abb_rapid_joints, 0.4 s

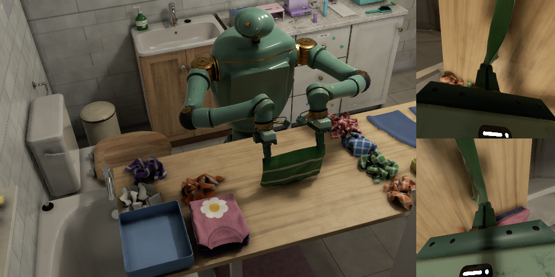R joints 94 28 -70 98 110 -123 16, 581 -122 162, 31 0 -95, 95 0 31, 3. L joints 97 25 -74 96 110 -120 18, 579 94 162, 31 0 -95, -95 0 -31, 3. Torso joints 236. Base. Camera 1736 -585 1243, -77 16 -62, 26 96 -7
T_ROB_R: MoveAbsJ [94.0,28.5,-70.1,98.0,110.4,-123.2,16.2], vmax, fine, tool0;
T_ROB_R: g_MoveTo 2.7;
T_ROB_L: MoveAbsJ [96.5,24.9,-73.7,96.0,110.2,-120.4,17.8], vmax, fine, tool0;
T_ROB_L: g_MoveTo 2.7;
Set_torso [236.0];
Set_base [0.0,0.0,0.0];

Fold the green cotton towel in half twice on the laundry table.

T_ROB_R: MoveAbsJ [92.4,29.1,-68.4,100.9,101.1,-120.5,14.8], vmax, fine, tool0;
T_ROB_R: g_MoveTo 4.7;
T_ROB_L: MoveAbsJ [95.3,25.5,-72.4,98.7,101.0,-118.2,16.8], vmax, fine, tool0;
T_ROB_L: g_MoveTo 4.3;
